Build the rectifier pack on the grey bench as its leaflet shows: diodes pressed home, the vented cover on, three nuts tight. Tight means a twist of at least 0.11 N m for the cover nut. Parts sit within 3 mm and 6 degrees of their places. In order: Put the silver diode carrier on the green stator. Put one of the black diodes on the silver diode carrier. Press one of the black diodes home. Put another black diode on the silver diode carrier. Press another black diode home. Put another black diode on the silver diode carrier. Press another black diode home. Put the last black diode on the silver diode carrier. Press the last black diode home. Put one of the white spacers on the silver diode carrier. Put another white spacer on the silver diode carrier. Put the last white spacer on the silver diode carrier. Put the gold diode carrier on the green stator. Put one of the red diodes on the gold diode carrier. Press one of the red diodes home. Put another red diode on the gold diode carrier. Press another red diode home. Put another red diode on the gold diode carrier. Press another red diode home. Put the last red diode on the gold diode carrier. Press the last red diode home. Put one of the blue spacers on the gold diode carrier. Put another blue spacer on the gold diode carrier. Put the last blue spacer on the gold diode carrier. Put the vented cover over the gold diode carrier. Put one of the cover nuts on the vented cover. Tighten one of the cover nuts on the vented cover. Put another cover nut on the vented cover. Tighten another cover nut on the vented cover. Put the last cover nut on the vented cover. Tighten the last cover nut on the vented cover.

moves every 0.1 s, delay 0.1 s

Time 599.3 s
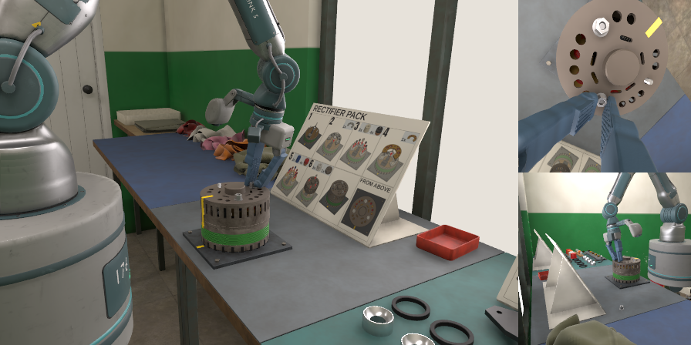C516 R497569471480597516423474559011e463429432

R499499499500514500500
R499499499500514501500
R499499499500515501500
R499499499500515500500
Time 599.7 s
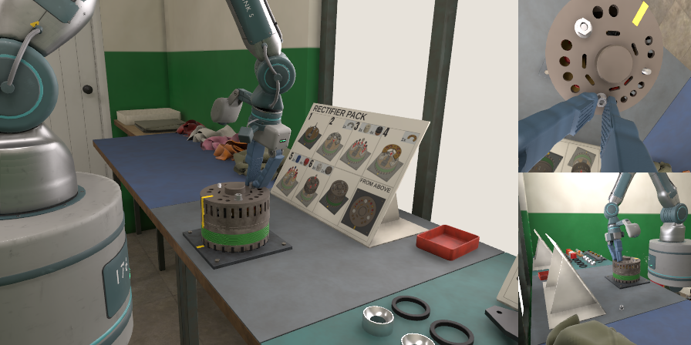C516 R497569471484597520438474574011e462428431

R499499499500514500500
R499499499500514500500
R499499499500515500500
R499499499500515500500
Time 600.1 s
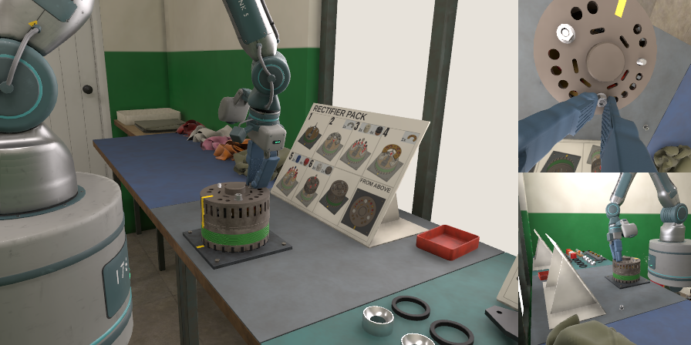C516 R498569471488596523455474585011e461427430

R499499499500514500500
R499499499500514501500
R499499499500515501500
R499499499500515500500
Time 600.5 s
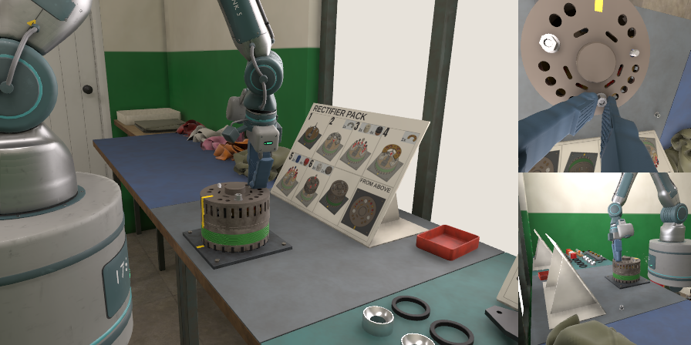C516 R499570470494596526475474593011e460426429

R499499499500515500500
R499499499500514500500
R499499499500512500500
R499499499500508500500
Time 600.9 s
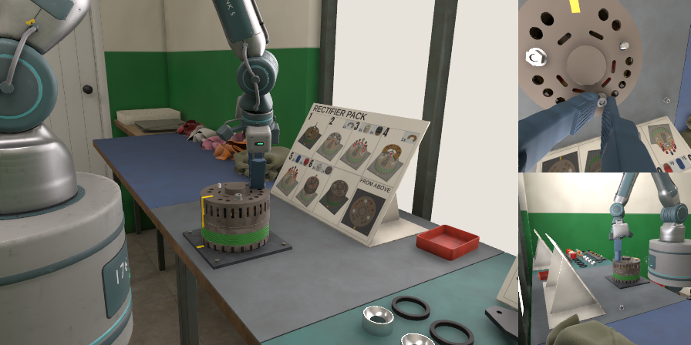C516 R499570470499596527496473596011e458425429

R498499500500505500500
hold
hold
R498498500
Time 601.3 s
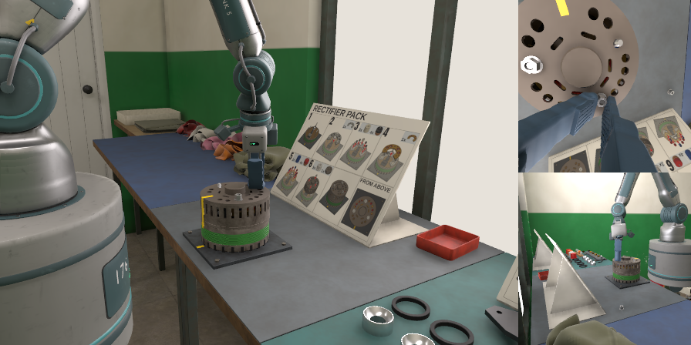C516 R499570470502596526504474596011e458424429

R498498500500499501514
R498498500500499501505
hold
hold
hold
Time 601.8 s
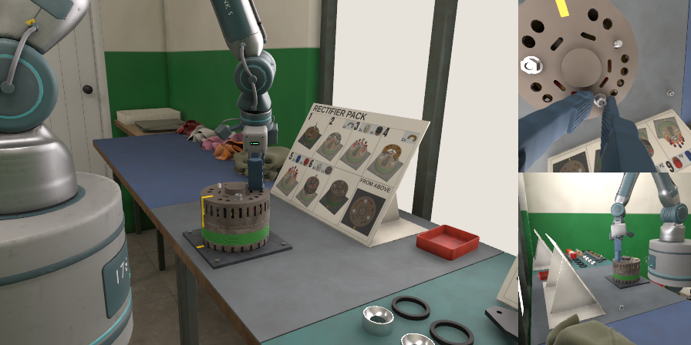C516 R499569470500596526504474596016e458424429

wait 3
R499498500
R499498500500496500500
R499499500500491500500
R498499499500486500500
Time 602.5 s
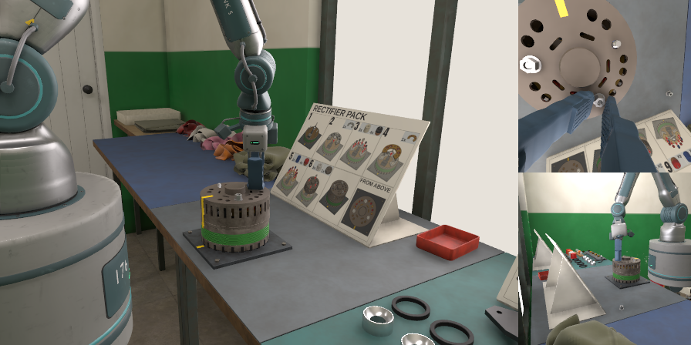C516 R499569470500597526502474597016e458425429

R497498500500483500500
R497498500500482500500
R497499500500482500500
R498499499500482500500
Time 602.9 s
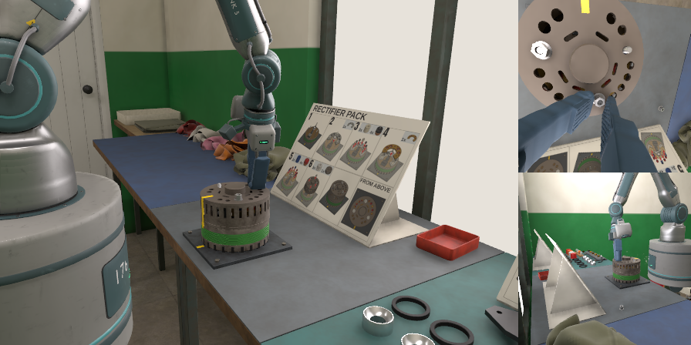C516 R498569471494597525479474594016e459425429

R497499499500481500500
R497499499500481500500
R497498500500482500500
R497498499500482500500
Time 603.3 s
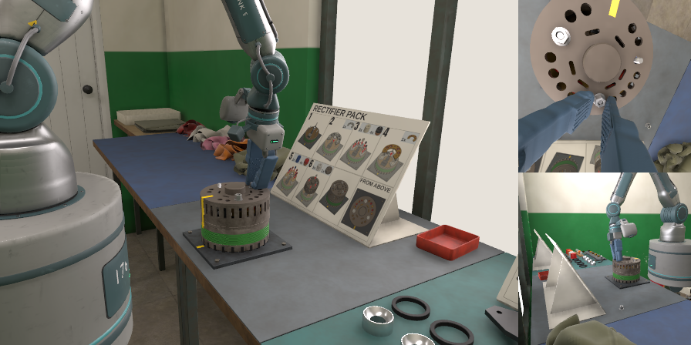C516 R498569471487597522454474585016e461427430

R497499499500482500500
R497499499500481500500
R497499498500481500500
R497498498500482500500
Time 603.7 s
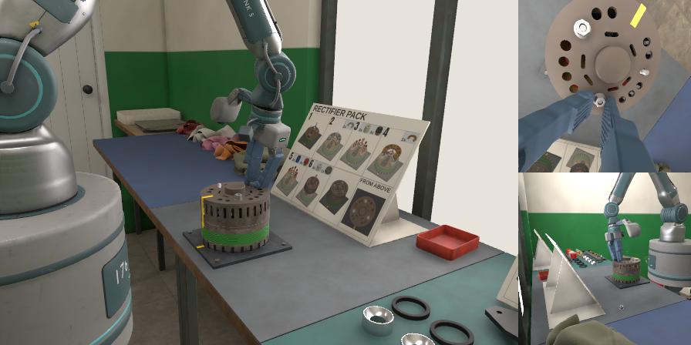C516 R497569471482597518432474569016e462428431

R497499498500482501500
R497499499500482500500
R497499499500482500500
R497499498500482500500
